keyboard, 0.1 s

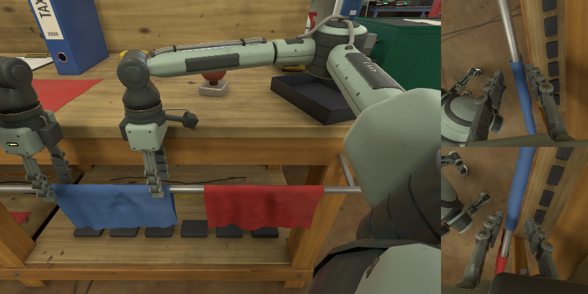R -135 345 359, 0 100 0, 0 0 100, 44. L -359 345 348, -7 100 0, 1 0 100, 44. Camera 1107, 0 58 82, 100 0 0

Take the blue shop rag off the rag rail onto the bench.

R> a1 w3 L> f1 s4
